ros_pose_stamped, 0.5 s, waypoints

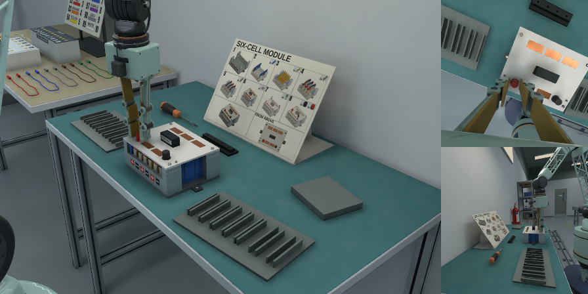R 367 -507 123, 0 0 -100, -96 -29 0, 30. Camera -680 3 668, 71 -53 -46, -60 -80 0
pose: {position: {x: 0.3670, y: -0.5075, z: 0.1227}, orientation: {x: 0.803, y: -0.596, z: 0.001, w: 0.000}}
gripper: {position: 0.0298}

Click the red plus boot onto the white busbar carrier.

pose: {position: {x: 0.3579, y: -0.5235, z: 0.1578}, orientation: {x: 0.803, y: -0.596, z: -0.001, w: 0.002}}
gripper: {position: 0.0600}
